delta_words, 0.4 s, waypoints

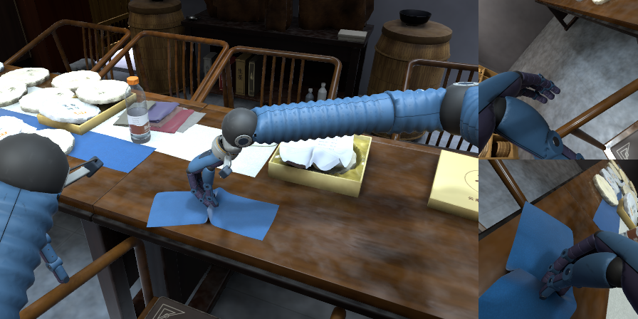R -76 635 769, 8 100 -3, -93 8 36, 0, tips 13 26 145, 21 40 141, 5 40 141, -11 42 138. L -326 471 419, 0 100 0, 92 0 -39, 116, tips 15 27 139, 23 -111 142, 6 -111 142, -11 -111 137. Camera 652, 0 55 83, 100 0 0

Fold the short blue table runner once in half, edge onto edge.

R up 16 tipaway 0t504532496i496485492m501493496r500500500 L down 1 away 1
